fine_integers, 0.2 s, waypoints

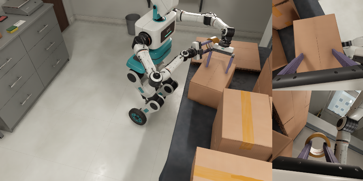R 455 118 262, 43 90 0, -28 14 95, 49. L 567 -38 191, 2 -35 -94, -100 -5 0, 128. Base. Camera 861 -1326 1248, -44 54 -71, 81 58 -6
45483,11781,26244,1180,19117,17718,4943,56738,-3797,19142,20821,-19825,3714,12797,0,0,0

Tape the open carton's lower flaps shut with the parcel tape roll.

47843,13819,25249,3596,18093,15983,8030,56896,-3803,18462,20837,-19844,3707,12800,6,1,0
